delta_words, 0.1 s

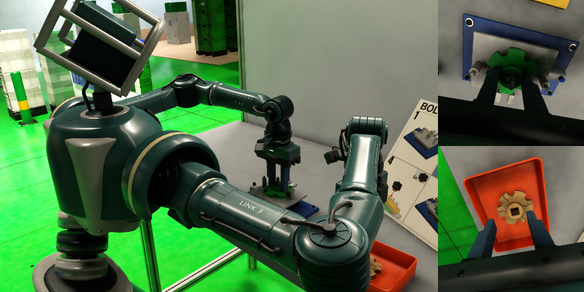R 251 462 653, 0 100 0, 76 0 64, 47. L 127 485 911, 0 100 0, -64 0 77, 33. Base. Camera 555, -2 37 93, 100 6 0

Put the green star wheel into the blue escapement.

R tipaway 0 L down 5 close 33 B500500500
